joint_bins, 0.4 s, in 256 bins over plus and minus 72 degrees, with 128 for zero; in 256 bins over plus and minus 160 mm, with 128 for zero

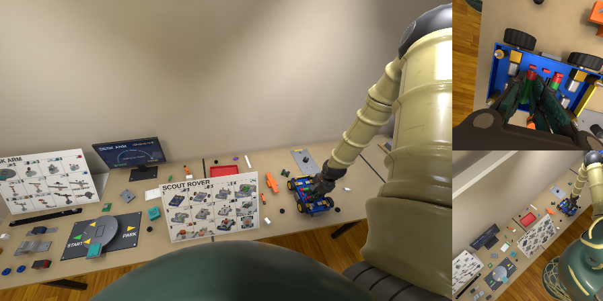R joints 120 33 -17 115 150 -1 84, 489 -533 847, 1 0 -100, 100 -1 1, 17. Torso joints 827. Base. Camera 128 -15 1674, 66 -12 -74, -18 -98 0

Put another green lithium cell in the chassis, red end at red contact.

131 138 132 125 124 135 124 0 128 128 128 128
